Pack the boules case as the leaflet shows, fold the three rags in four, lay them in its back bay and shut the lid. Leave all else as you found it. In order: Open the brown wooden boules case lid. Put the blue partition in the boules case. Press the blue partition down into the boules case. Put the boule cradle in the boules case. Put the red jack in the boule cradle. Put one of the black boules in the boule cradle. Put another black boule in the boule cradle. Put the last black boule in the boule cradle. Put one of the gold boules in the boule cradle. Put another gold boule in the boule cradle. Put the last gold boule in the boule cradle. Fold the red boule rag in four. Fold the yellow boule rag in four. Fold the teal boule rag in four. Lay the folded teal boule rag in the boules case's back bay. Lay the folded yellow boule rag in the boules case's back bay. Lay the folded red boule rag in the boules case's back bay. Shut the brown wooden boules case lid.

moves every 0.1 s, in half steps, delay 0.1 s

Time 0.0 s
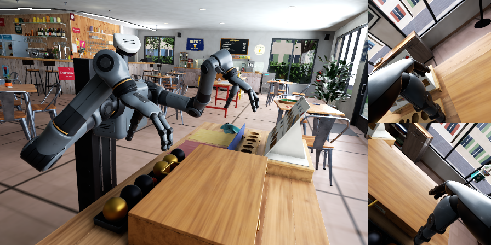C516 R481560404501600499595499470096t517487622i529606624m506607625r482607621e399580417 L565551496502600500405501530096t517513622i529394623m506393625r482393621e521567565

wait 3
Re497498503 Le499500503
hold
Re496496506 Le499498504
Re494496506 Le498496505
Re493494509 L500500500e498494507
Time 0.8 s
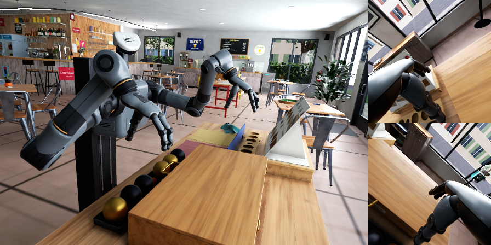C516 R481560404501600499595499470096t517487622i529606624m506607625r482607621e398579418 L566551496502600500405502530096t517513622i529394623m506393625r482393621e521566566

Re491494510 Le496496508
R500502500e489492510 Le496494508
R500502500e490490512 Le496492508
Re488488513 Le495492510
Re488486513 Le495490510
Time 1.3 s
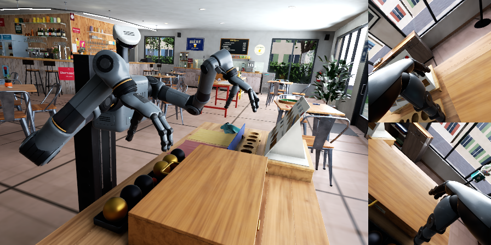C516 R481560404501600499595499470096t517487622i529606624m506607625r482607621e395576421 L565551496502600500405502530096t517513622i529394623m506393625r482393621e520564568

Re486486516 L501502502e493490511
Re485482518 Le493488511
Re483480519 Le491486512
Re483480519 Le492486513
Re483480519 Le492484513
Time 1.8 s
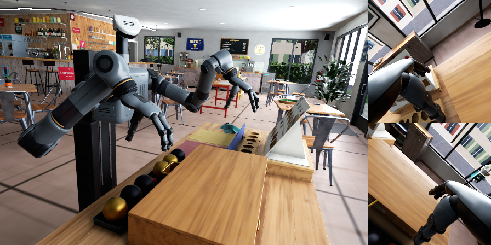C516 R481560404501600499595499470096t517487622i529606623m506607625r482607621e392571426 L566552496502600500405502530096t517513622i529394623m506393625r482393621e518561571

Re485478518 Le491484512
Re486478520 Le491484512
Re486476520 Le490484512
Re484474521 Le490482512
Re484472521 Le490480512
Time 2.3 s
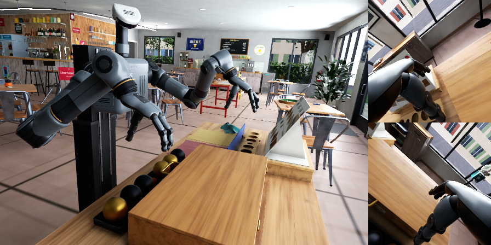C516 R481560404501600499595499470096t517487622i529606623m506607625r482607621e388565431 L566552496502600500405502530096t517513622i529394623m506393625r482393621e516556574

Re484472521 Le490480512
Re486470520 Le490478512
Re486470520 Le490478512
Re486470520 Le490478512
Re487468517 Le490478512
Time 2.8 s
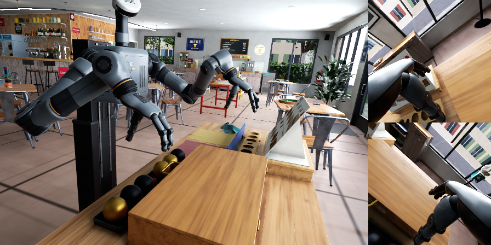C516 R481560404501600499595499470096t517487622i529606623m506607625r482607621e384557436 L566552496501600500405501530096t517513622i529394623m506393625r482393621e513550577

Re487468517 Le489478510
Re490470519 Le489476510
Re490468519 Le489476510
Re490466519 Le489474510
Re491466516 L498500501e489474510
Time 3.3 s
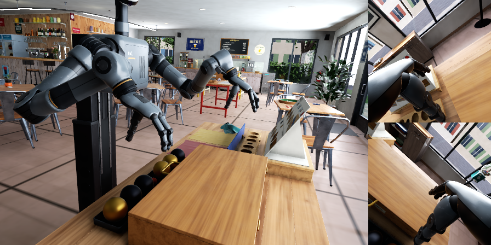C516 R481560404501600499595499470096t517487622i529606623m506607625r482607621e381548441 L566552496501600500405501530096t517513622i529394623m506393625r482393621e510544580

Re491466516 Le489474510
Re493470515 Le490476508
R500498500e494474513 Le492478507
Re495478510 Le494480506
Re497480510 Le493484505
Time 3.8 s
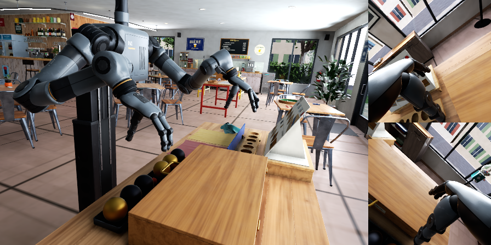C516 R481560404501600499595499470096t517487622i529606623m506607625r482607621e380540444 L565552496501600500405501530096t517513622i529394623m506393625r482393621e508537582

Re496482508 L500498500e495486504
Re498484507 Le495486504
hold
Re499490504 Le496492501
hold
